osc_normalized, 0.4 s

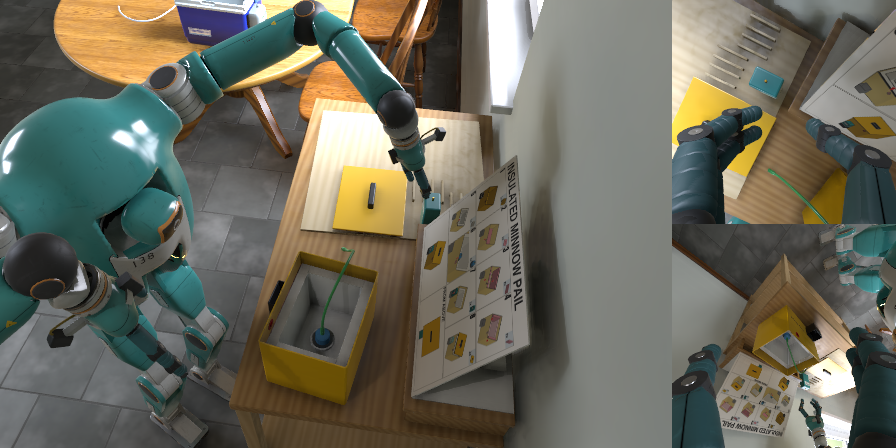R 404 -206 1223, 11 29 -95, -94 35 0, 126, tips 0 -75 146, 12 74 147, -12 74 147. L 529 433 1038, 22 23 -95, 75 -66 2, 44, tips 0 31 145, 12 -30 146, -12 -30 146. Base. Camera 834 -400 1942, -34 54 -77, 84 54 0

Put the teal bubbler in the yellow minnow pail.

[0.000, 0.000, 0.000, 0.000, 0.000, 0.000, -1.00, 0.000, 0.000, 0.000, 0.000, 0.000, 0.000, 0.000, 0.000, 0.000, 0.069, 0.233, -0.162, 0.064, -0.070, -0.447, 0.30, 0.000, 0.000, 0.000, 0.000, 0.000, 0.000, 0.000, 0.000, 0.000, 0.000, 0.000, 0.000]
